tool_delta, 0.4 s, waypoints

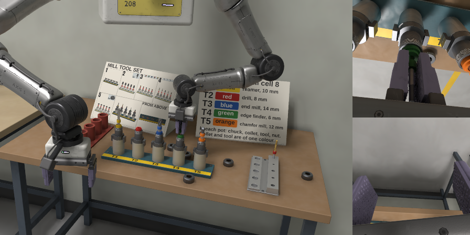R -230 496 781, 0 100 0, -100 0 -2, 94. L 54 574 1288, 0 100 0, 97 0 -25, 11. Base. Camera 736, 2 38 93, 100 -6 0

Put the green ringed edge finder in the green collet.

R500500500 L500500500500500500513 B500500500
